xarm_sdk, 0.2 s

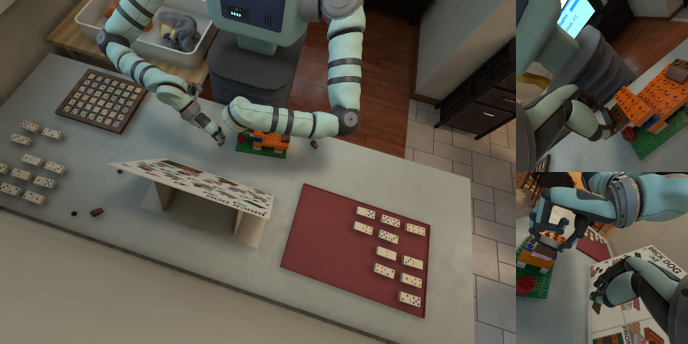R 406 -2 873, 2 27 -96, 40 88 26, 8, tips 13 29 105, 17 49 106, 3 49 105. L 308 63 867, 1 -2 -100, 99 16 0, 16, tips 13 -19 104, 13 -58 105, 5 -38 53. Base. Camera 777 199 1597, -39 -6 -92, -30 95 6
right.set_servo_cartesian([406.1, -2.5, 873.3, 164.8, -5.1, 157.0])
right.set_gripper_position(85)
right.move_thumb(12.6, 28.6, 104.7)
right.move_index(17.4, 49.3, 105.6)
right.move_middle(3.2, 49.3, 105.1)
left.set_servo_cartesian([308.0, 62.6, 867.1, 179.9, 1.2, 99.1])
left.set_gripper_position(170)
left.move_thumb(13.0, -19.1, 104.3)
left.move_index(13.0, -58.0, 104.9)
left.move_middle(5.3, -37.6, 52.7)
base.move(0.0, 0.0, 0.0)

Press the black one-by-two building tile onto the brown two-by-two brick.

right.set_servo_cartesian([406.1, -2.4, 873.2, 164.9, -5.1, 157.0])
right.set_gripper_position(87)
right.move_thumb(12.4, 28.4, 104.8)
right.move_middle(3.2, 49.4, 105.1)
left.set_servo_cartesian([308.0, 65.0, 868.9, 180.1, 8.4, 99.6])
left.set_gripper_position(11)
left.move_thumb(13.9, -32.9, 101.3)
left.move_index(14.6, -45.3, 101.5)
left.move_middle(5.3, -37.7, 52.6)
